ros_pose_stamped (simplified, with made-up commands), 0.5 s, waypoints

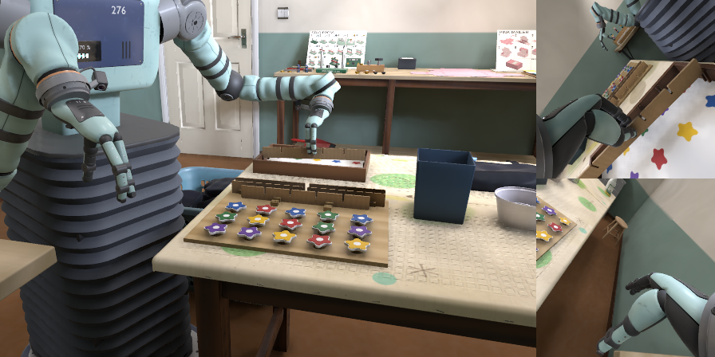R 420 -196 170, 0 0 -100, 100 0 0, 81, tips 13 -10 103, 18 89 104, 3 89 105. L 305 466 58, 11 -16 -98, -38 90 -19, 0, tips 14 -35 104, 18 -44 105, 4 -44 105. Base. Camera 936 -476 364, -61 73 -32, 77 64 0
right_pose: {position: {x: 0.4198, y: -0.1963, z: 0.1704}, orientation: {x: -0.707, y: -0.707, z: 0.001, w: 0.000}}
right_gripper: {position: 0.0806}
right_thumb: {thumb_x: 0.0126, thumb_y: -0.0103, thumb_z: 0.1033}
right_index: {index_x: 0.0178, index_y: 0.0890, index_z: 0.1043}
right_middle: {middle_x: 0.0034, middle_y: 0.0895, middle_z: 0.1053}
left_pose: {position: {x: 0.3050, y: 0.4660, z: 0.0577}, orientation: {x: -0.200, y: 0.975, z: -0.091, w: 0.039}}
left_gripper: {position: 0.0000}
left_thumb: {thumb_x: 0.0136, thumb_y: -0.0348, thumb_z: 0.1037}
left_index: {index_x: 0.0179, index_y: -0.0437, index_z: 0.1054}
left_middle: {middle_x: 0.0038, middle_y: -0.0440, middle_z: 0.1052}
base: {forward: 0.0000, left: 0.0000, turn_left: 0.000}

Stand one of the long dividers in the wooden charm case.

right_pose: {position: {x: 0.4199, y: -0.1963, z: 0.1704}, orientation: {x: -0.707, y: -0.707, z: 0.001, w: 0.000}}
left_pose: {position: {x: 0.3042, y: 0.4659, z: 0.0546}, orientation: {x: -0.200, y: 0.975, z: -0.091, w: 0.039}}
left_thumb: {thumb_x: 0.0204, thumb_y: -0.0679, thumb_z: 0.0827}
left_index: {index_x: 0.0149, index_y: -0.0196, index_z: 0.0913}
left_middle: {middle_x: 0.0044, middle_y: -0.0301, middle_z: 0.0963}
base: {forward: 0.0001, left: 0.0001, turn_left: 0.000}
